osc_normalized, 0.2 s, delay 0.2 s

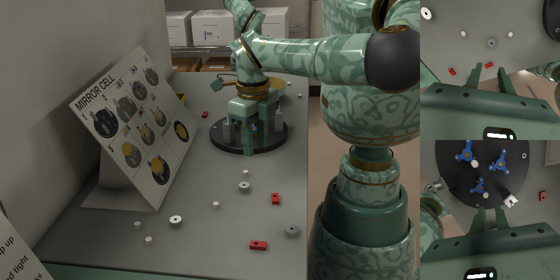R 345 -78 103, 0 0 -100, 95 -32 0, 22. L 388 287 129, 0 0 -100, -73 -68 0, 36. Base. Camera 492 1087 587, -1 -88 -48, -100 5 -8

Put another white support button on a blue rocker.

[0.036, -0.334, 0.061, 0.000, 0.000, 0.000, 0.60, 0.031, -0.185, -0.148, 0.000, 0.000, 0.000, 0.46, 0.000, 0.000, 0.000]
